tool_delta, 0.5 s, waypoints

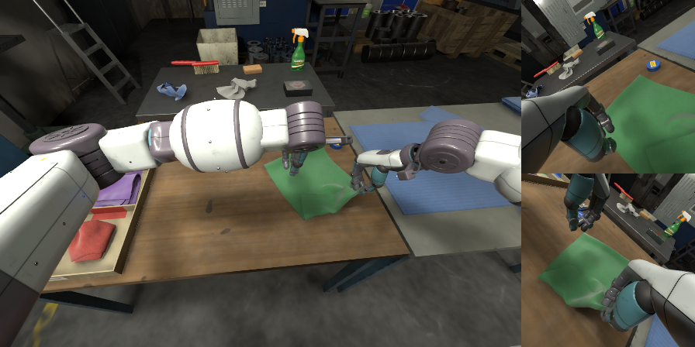R 319 504 358, 4 99 -13, -42 14 90, 0, tips 23 50 152, 29 71 155, 6 68 153. L 101 472 416, 2 100 -7, 8 -7 -99, 11, tips 21 -42 153, 30 -73 154, 6 -73 154. Base. Head -6 50. Camera 1406, 0 77 64, 100 0 0

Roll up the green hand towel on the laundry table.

R498460546494499500500t501523490i499482493m501493497 L487448525506499500513t500508500i500492500m500493500 B501500500 E500497
